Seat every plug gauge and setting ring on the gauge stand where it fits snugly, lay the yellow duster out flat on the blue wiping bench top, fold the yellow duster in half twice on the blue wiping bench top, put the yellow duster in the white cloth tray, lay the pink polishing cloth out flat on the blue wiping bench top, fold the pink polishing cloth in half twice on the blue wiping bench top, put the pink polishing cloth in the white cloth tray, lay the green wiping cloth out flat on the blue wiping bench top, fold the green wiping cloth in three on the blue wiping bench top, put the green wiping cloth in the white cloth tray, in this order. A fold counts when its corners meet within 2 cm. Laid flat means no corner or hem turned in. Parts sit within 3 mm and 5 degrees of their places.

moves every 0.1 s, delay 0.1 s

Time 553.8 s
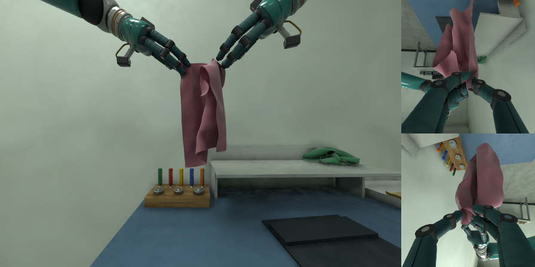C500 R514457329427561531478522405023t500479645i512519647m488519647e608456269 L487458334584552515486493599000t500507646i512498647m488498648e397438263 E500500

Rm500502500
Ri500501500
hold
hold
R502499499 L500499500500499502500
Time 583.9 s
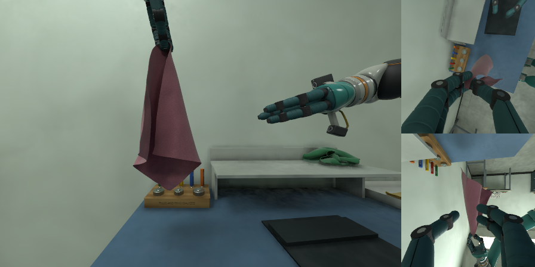C500 R537490323405527512488504401031t500475645i512523647m488523647e627489252 L478450326515593534523530408000t500505645i512500646m488498647e416422261 E500500

hold
hold
hold
hold
hold
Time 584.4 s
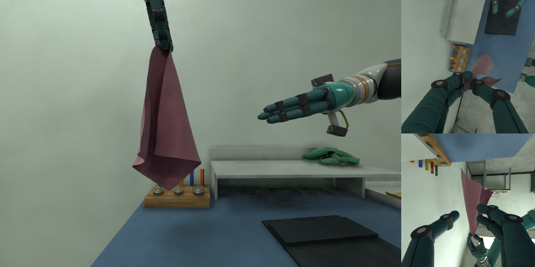C500 R537490323405527512488504401031t500475645i512523647m488523647e627489252 L478450326515593534523530408000t500505645i512500646m488498647e416422261 E500500

hold
hold
hold
hold
hold
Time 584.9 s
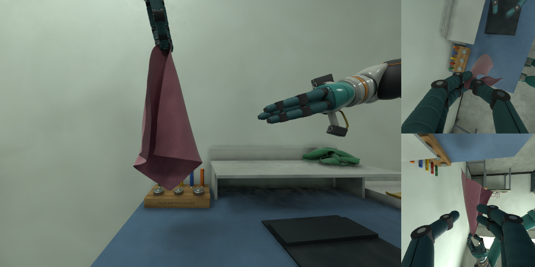C500 R537490323405527512488504401031t500475645i512523647m488523647e627489252 L478450326515593534523530408000t500505645i512500646m488498647e416422261 E500500

hold
hold
hold
hold
hold
